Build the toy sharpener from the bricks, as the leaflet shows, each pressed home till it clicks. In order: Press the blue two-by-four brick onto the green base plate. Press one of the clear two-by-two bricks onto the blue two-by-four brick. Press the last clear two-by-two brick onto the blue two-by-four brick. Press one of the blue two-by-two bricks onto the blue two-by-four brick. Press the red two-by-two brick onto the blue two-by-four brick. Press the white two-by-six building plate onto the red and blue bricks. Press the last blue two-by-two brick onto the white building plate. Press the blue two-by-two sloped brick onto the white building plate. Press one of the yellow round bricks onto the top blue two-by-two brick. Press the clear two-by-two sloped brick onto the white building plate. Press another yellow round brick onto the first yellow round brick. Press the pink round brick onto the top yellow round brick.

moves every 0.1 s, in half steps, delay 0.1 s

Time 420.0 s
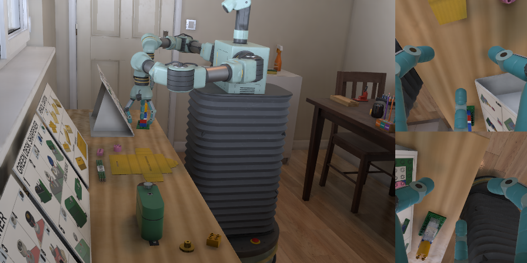C516 R438611818498600503600502504075t500454647i539523646m460523647e485555870 L447621682500600500415500448076t500546646i540477646m461477647e491564627

L436540422500486502500
L446538432498488500500
L459530447498490502500
L470522464500492502500
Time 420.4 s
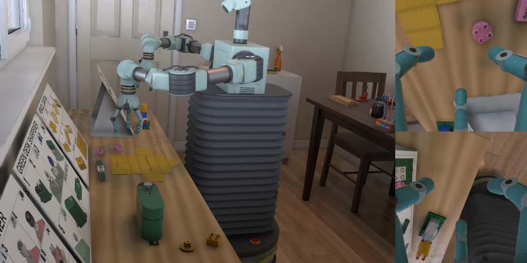C516 R438611818498600503600502504075t500454647i539523646m460523647e485555870 L436628669501600500419501441076t500546646i540477646m461477647e492566626

L484512478
hold
hold
hold
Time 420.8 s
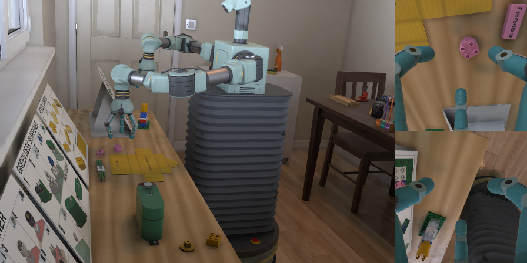C516 R438611818498600503600502504075t500454647i539523646m460523647e485555870 L432631664500600500422500438076t500546646i540477646m461477647e492568627

Li491505500m508505500
Li495503502m505503502
Li495503502m505503502
Li494503502m505503502
Li494503502m505503502
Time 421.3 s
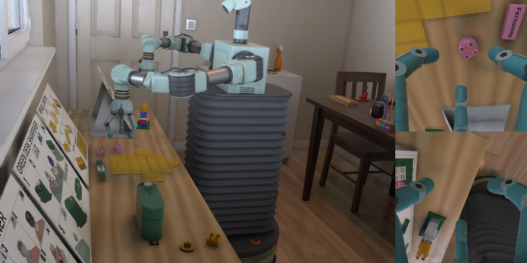C516 R438611818498600503600502504075t500454647i539523646m460523647e485555870 L432631664500600500422500438068t500546646i535480648m466480648e492568627

Li494503502m505503502
Li494503501m507504501
Li493504500m508505500
Li492505499m509505499
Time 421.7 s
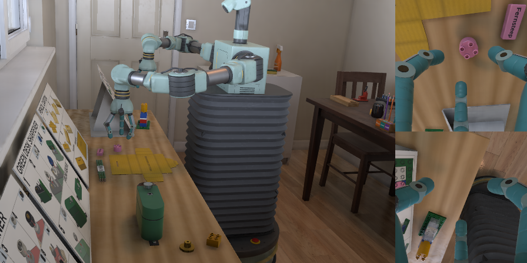C516 R438611818498600503600502504075t500454647i539523646m460523647e485555870 L432631664500600500422500438058t500546646i528484650m472483650e492568627

Li492505499m509505498
Li492505499m509505498
Li492505499m509505498
Li491505498m509505498
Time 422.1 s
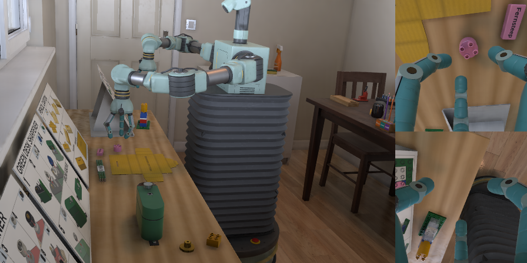C516 R438611818498600503600502504075t500454647i539523646m460523647e485555870 L432631664500600500422500438043t500546646i519489649m482490649e492568627

Li492504498
L502500498
L502502500
L502508500500498500500
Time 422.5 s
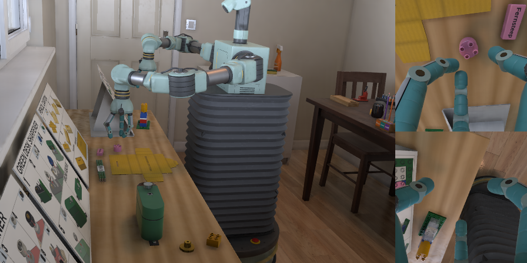C516 R438611818498600503600502504075t500454647i539523646m460523647e485555870 L432631664500600500422500438029t500546646i509494647m491494647e492568627

L502512502500496500500
L504518501
L504526501500496500500
L506530501
